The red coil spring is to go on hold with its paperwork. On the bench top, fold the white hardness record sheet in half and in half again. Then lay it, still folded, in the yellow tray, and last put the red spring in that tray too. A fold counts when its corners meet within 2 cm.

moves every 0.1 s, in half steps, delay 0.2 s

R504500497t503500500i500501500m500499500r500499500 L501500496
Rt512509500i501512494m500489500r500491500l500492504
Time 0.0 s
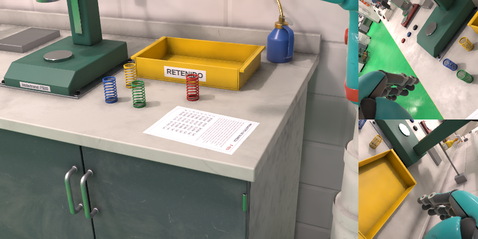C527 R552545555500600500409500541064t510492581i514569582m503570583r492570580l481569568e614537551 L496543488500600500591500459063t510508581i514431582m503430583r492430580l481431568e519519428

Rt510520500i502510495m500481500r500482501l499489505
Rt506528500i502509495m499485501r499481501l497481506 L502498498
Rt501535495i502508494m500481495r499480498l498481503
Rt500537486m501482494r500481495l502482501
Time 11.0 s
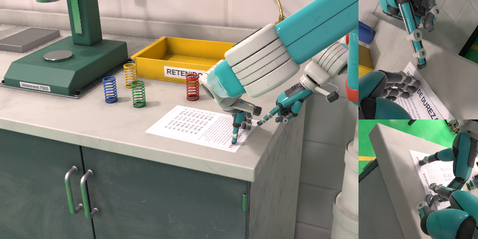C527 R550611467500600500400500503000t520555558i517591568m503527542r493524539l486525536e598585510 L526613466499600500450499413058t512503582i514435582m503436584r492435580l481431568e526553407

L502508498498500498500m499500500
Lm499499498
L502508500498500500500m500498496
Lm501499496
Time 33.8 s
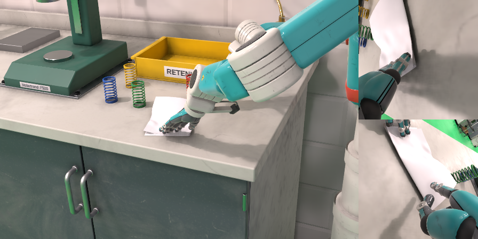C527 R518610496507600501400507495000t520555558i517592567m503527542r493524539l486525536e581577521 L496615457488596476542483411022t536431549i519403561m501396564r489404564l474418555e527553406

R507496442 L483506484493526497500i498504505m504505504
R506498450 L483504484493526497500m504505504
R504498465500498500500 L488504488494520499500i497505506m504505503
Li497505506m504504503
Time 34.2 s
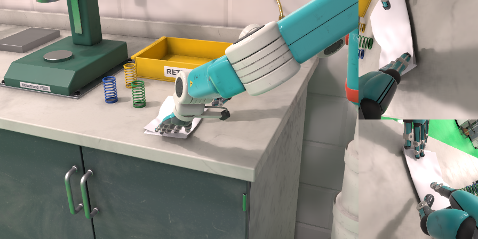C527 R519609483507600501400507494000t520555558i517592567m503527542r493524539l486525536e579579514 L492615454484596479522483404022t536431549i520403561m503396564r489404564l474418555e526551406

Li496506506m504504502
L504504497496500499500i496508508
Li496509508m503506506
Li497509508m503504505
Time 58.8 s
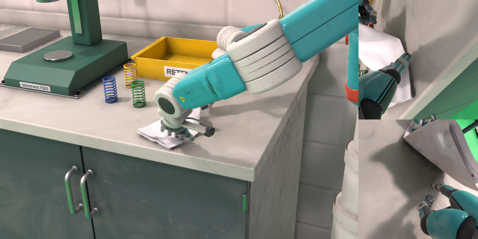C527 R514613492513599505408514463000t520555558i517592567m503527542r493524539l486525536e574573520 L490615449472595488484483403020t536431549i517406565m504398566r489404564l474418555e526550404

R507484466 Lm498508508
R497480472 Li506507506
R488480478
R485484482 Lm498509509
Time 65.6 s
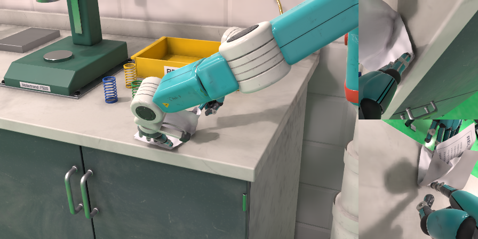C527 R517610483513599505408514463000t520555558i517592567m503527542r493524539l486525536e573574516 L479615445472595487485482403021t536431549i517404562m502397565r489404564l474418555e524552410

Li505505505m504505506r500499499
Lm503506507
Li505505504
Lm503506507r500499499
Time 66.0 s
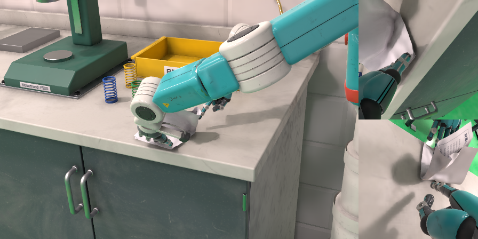C527 R518609483513599505408514463000t520555558i517592567m503527542r493524539l486525536e575575518 L479615445472595487484483403021t536431549i517404563m503397566r489404564l474418555e524552410

R511500490500510500500 Li505504503
R522502476500524500500 Li505504502m503507507
R526502463500532500500 Li505503502m502508508
R524502458500536500500 Li504502501m502508507
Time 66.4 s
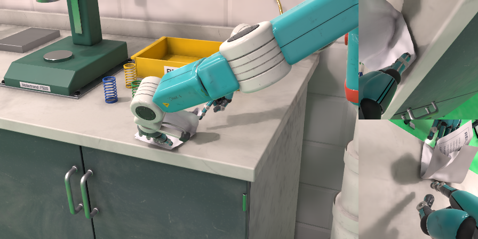C527 R521610480513599504405514473000t520555558i517592567m503527542r493524539l486525536e576576516 L479615445472595488484483403020t536431549i518405563m503398566r489403563l474418555e524552410

R513502455500538500500 Li503503502m502506506
R505502455500540500500
R497502454500540500500e483500448 Li503504504m502507507
R492502453500540500500e474490454 Li502505504
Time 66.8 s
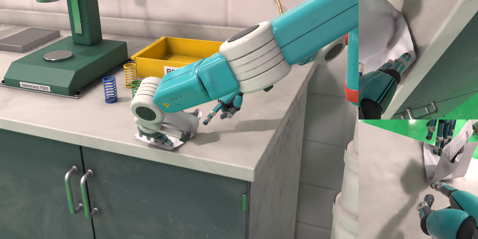C527 R523610472514599500401514497000t520555558i517592567m503527542r493524539l486525536e577580507 L479615445472595487484483403020t536431549i519405562m503397565r489403563l474418555e524552410

R485502456500538500500e467482457 Li502505505
R479502459500536500500e464476453
R474500462500534500500e462472453 Li502504505
R469500469500532502500e462466453 Li501504505m502507508
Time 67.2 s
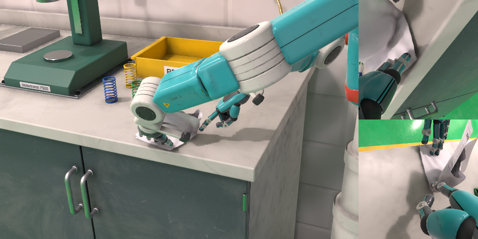C527 R519611461514599496405514528000t520555558i517592567m503527542r493524539l486525536e571577497 L479615445472595488484483403020t536431549i519406563m503398566r489403563l474418555e524552410

R464500488500522502500e465464469 Li501505506
R461498508e466464491 Lm502508508
R464494528498500500500e471472511 Li501505506
R472490539498496500500e478478526 Lm502508508
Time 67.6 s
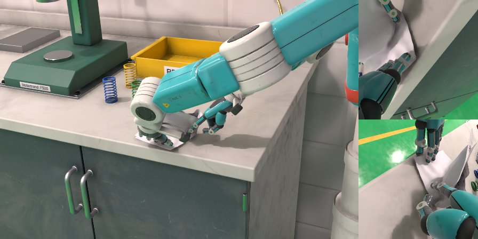C527 R511611459513599495409514540000t520555558i517592567m503527542r493524539l486525536e563570490 L479615445472595488484483403020t536431549i519405563m503398566r489403563l474418555e524552410

R481490544500492500500e484484539 Lm502508508
R492490548500488500500e490488548
R499490543500484500500e494490552 Li500505505
R504492536500484500500e496488547
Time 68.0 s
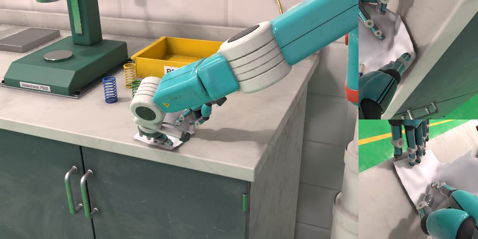C527 R507609469513599495407514533000t520555558i517592567m503527542r493524539l486525536e560566498 L479615445472595488484483403020t536431549i519405564m502399567r489403563l474418555e524552410

R507494531500486500500e500492540
R507494529500488500500
R505496519500492500500 Lm503507508
hold
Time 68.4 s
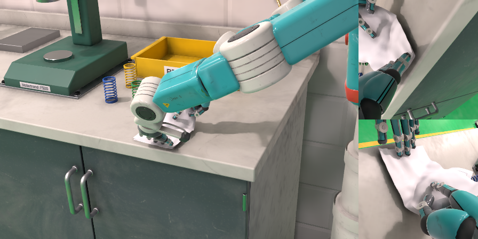C527 R507608474514599497404514525000t520555558i518592567m503527542r493524539l486525536e560565507 L479615445472595488484483403019t536431549i518405564m502399567r489403563l474418555e524552410

R502498502 Li500505505m504507507
hold
Li500504505
hold
hold
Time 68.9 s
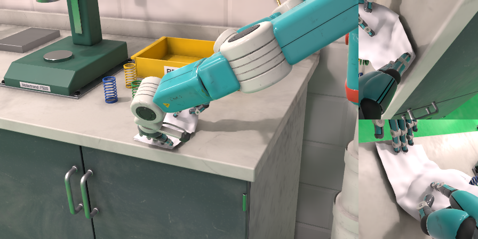C527 R507608475514599497404514523000t520555558i518592567m503527542r493524539l486525536e560565508 L479614445472595488484483403019t536431549i518406565m502399568r489403563l474418555e524552410

R502500502 Li500503503m504506506
Lm504506505
Li500502502m504506505
R502500502 Li499503503m505506505
Lm505505504
Li499503503m505505503
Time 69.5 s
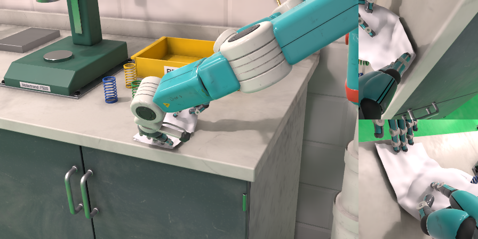C527 R507608475514599497404514524000t520555558i517592567m503527542r493524539l486525536e560565508 L479614445472595488484483403019t536431549i518406565m502400568r489403563l474418555e524552410

Lm505504503
R503498506500496500500 Li499503503m505504502
R509500521500482500500
R516504534500472502500 Lm505505503
R519506540500466502500
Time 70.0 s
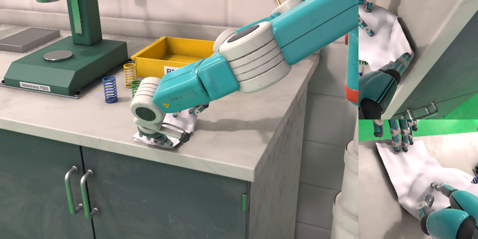C527 R508609477514599498403514518000t520555558i517592567m503527542r493524539l486525536e561565510 L479615445472595488484483403020t536431549i518405563m503399566r489403563l474418555e524552410

R517508542500464500500 Lm504505504
R517510542500464500500 Lm504504505
R517512540500466500500 Li500505505
R517514540500466500500 Lm504504506
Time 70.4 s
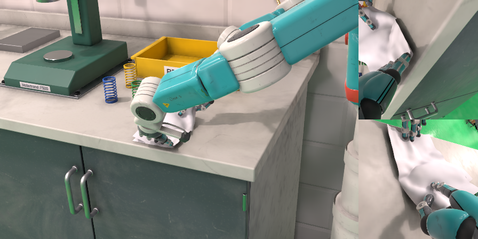C527 R511611487513599502401514490000t520555558i517592567m503527542r493524539l486525536e565565520 L479615445472595488484483403020t536431549i517405563m503399566r489403563l474418555e524552410

R516516536500470500500 Lm504505506
R515518530500476500500 Lm503505506
R513520520500484500500 Li500504505
R512518512
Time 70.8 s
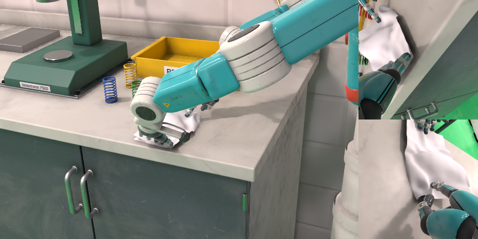C527 R514614493513599504405514471000t520555558i518593566m503527542r493524539l486525536e569564526 L479615445472595488484483403020t536431549i517405564m504398566r489403563l474418555e524552410

R509516505500498498500
R507510503500500498500 Lm503506507
Li501504504
Li502504504
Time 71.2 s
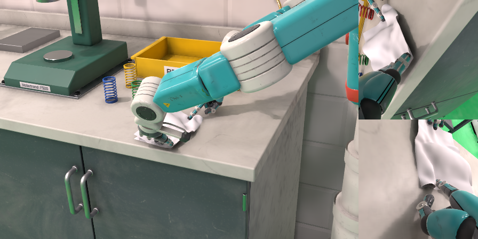C527 R515617494512599504406513468000t520555558i518597561m503527542r493524539l486525536e570565527 L480615445472595488484483403020t536431549i516405564m503398567r489403563l474418555e524552410

R502504500
Lm503505506
Lm503506506
hold
Li502504504
L502502498
L501494494m503507506
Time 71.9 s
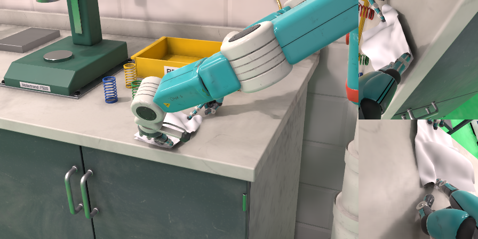C527 R514617494512599504406512468000t520555558i518597561m503527542r493524539l486525536e570565527 L480615445472595488484483403020t536431549i517406564m503398567r489403563l474418555e524552410

L495488485i502503503
L492486473m501505505
L492488463i500499499
L499490458i499497497m498498499
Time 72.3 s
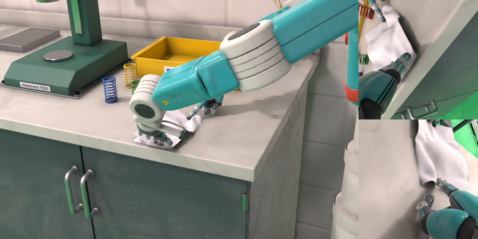C527 R514617494512599504406513468000t520555558i518597561m503527542r493524539l486525536e570565527 L478613442472595486484481403015t536431549i519409568m506404572r489403563l474418555e524551409

L503492469m498495495
L504496485i499498498m498495495
hold
hold
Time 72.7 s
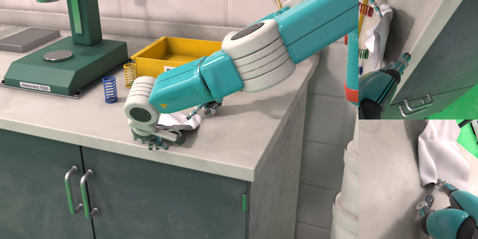C527 R514617494512599504406513468000t520555558i517597561m503527542r493524539l486525536e570565527 L477612436472595486484481403019t536431549i518406565m504400569r489403563l474418555e525550406

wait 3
L504496501
hold
hold
L521498507500488500500
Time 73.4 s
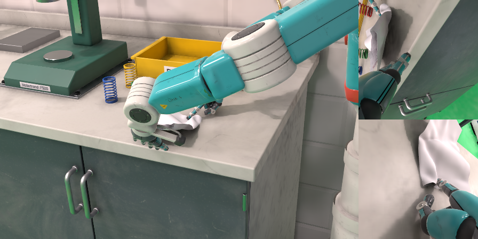C527 R514617494512599504406513468000t520555558i518597561m503527542r493524539l486525536e570565527 L477611436472595486484480403019t536431549i518405564m503399568r489403563l474418555e525550406

L541498514500476500500
L553498516500470502500
L554498518500470502500
L549496527500476500500
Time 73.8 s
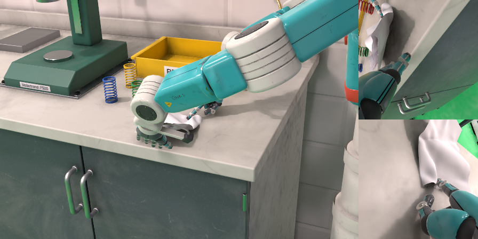C527 R514617494512599504406513468000t520555558i518597560m503527542r493524539l486525536e571565527 L482612437473595482495480402019t536431549i518405564m503399568r489403563l474418555e528548400

L540492536500484500500
L531484540
L525476541e489488510
L521472539
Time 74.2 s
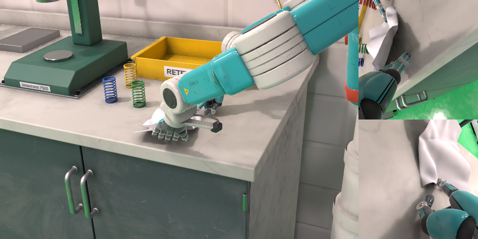C527 R514617494512599504406513469000t520555558i518598560m503527542r493524539l486525536e570565527 L491611443476595478509480402019t536431549i518405564m503399568r489403563l474418555e528546398

L518472538
L516478534
L513486528
L512492526
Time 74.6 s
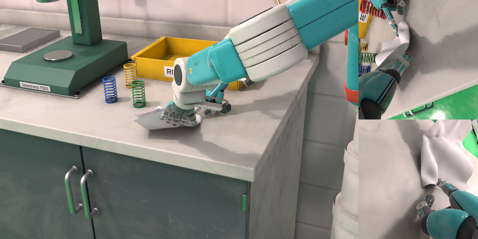C527 R514617494512599504406513468000t520555558i518598560m503527542r493524539l486525536e570565527 L495605452476595478509480402019t536431549i518405564m503399568r489403563l474418555e526544400

L512496524
L509500517
L505500505
hold
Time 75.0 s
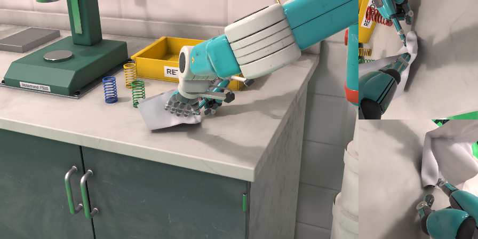C527 R514617494512599504406513468000t520555558i518598560m503527542r493524539l486525536e570565527 L496604456476595478509480402019t536431549i518405564m503399568r489403563l474418555e525544403

Lm500499499
hold
L501500494
L497502482
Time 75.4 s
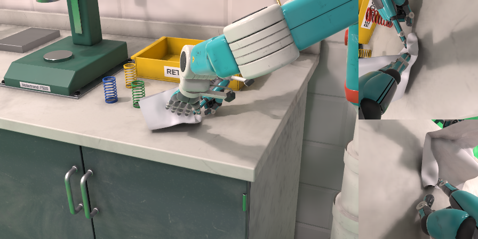C527 R514617494512599504406513468000t520555558i518598560m503527542r493524539l486525536e570565527 L497604456476595478509480402020t536431549i518405564m502398567r489403563l474418555e525544403

L494506473
L493510471
L494514473m500501500
L494516475
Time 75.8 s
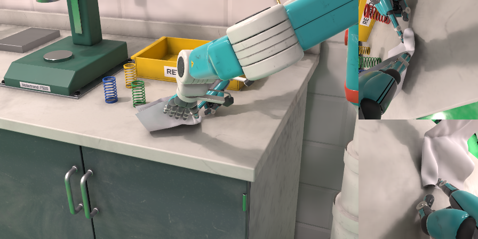C527 R514617494512599504406513468000t520555558i518598560m503527542r493524539l486525536e570565527 L495606451476595478509480402020t536431549i518405564m503398567r489403563l474418555e526544400

R504498501 L497512482
R504492501 L501504492
R502482500 L502500498m500500501
R502472498500498498500 Lm500499500
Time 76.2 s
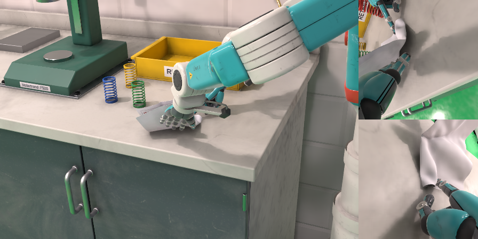C527 R514616495513599504406513469000t520555558i517595564m503527542r493524539l486525536e570565528 L493608447476595478509480402019t536431549i518405564m503399567r489403563l474418555e527545399

R498464498500490500500e485476507 L504498501
R491460497500480500500
R483464493500474500500
R475476486500468500500
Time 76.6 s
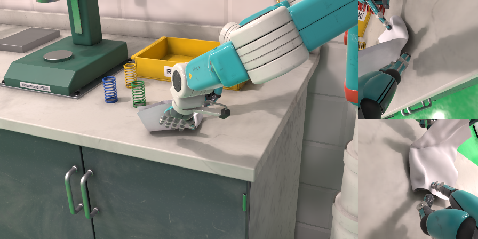C527 R512609494513599505410514460000t520555558i517592567m503527542r493524539l486525536e568561529 L493608447476595478509480402020t536431549i518405564m503398567r489403563l474418555e527544399

R473486482500466500500
R473490482500466500500
R481492485500474502500
hold
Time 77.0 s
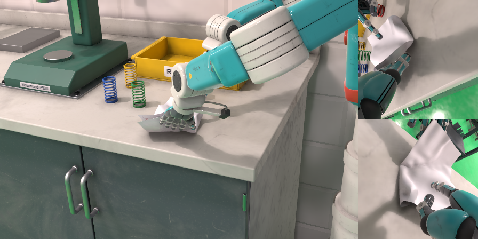C527 R507606491512599508420514442000t520555558i517592567m503527542r493524539l486525536e562558524 L493608447476595478509480402020t536431549i518405564m503398567r489403563l474418555e527544399

R502498500
hold
hold
hold
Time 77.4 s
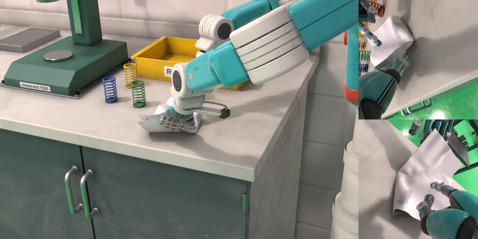C527 R505606490510599509423514437000t520555558i517592567m503527542r493524539l486525536e561557523 L493608447476595478509480402020t536431549i518405564m503398567r489403563l474418555e527544399

hold
R506498499
hold
R506498501
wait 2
